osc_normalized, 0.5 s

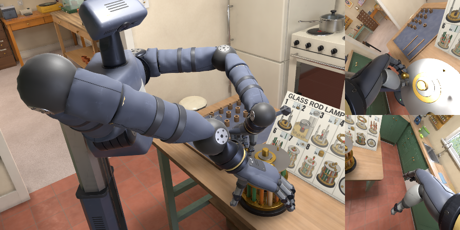R 413 -372 340, 0 0 -100, 100 0 0, 96, tips 15 -12 123, 21 106 124, 4 106 125, -13 107 122, -28 104 102. L 448 8 206, 0 0 -100, 42 -91 0, 17, tips 15 -28 125, 24 -60 126, 6 -60 126, -10 -40 66, -21 -39 59. Base. Camera 286 -917 892, -8 87 -49, 99 3 -11

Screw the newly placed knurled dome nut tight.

[0.000, 0.000, 0.000, 0.000, 0.000, 0.000, -1.00, 0.000, 0.000, 0.000, 0.000, 0.000, 0.000, 0.000, 0.000, 0.000, 0.000, 0.000, 0.000, 0.000, 0.000, 0.000, 0.000, 0.000, 0.000, 0.000, 0.000, 0.000, 1.00, 0.007, -0.076, -0.025, -0.008, 0.027, -0.013, -0.003, 0.039, -0.021, 0.000, 0.001, -0.036, 0.005, -0.003, -0.024, 0.000, 0.000, 0.000]
